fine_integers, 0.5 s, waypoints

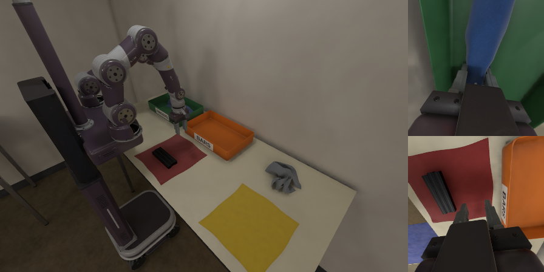R 337 -197 132, 0 0 -100, 100 0 0, 40. L 597 168 39, 15 0 -99, -99 0 -15, 39. Base. Camera -143 -910 760, 53 58 -62, 73 -69 -3
33715,-19719,13211,-22185,-22221,-22,4029,59657,16794,3885,-21436,21433,-1670,3867,0,0,0

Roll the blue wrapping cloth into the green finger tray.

33719,-19785,13178,-22184,-22219,-31,4029,60788,16826,3085,-21445,21444,-1660,3322,15,-9,0
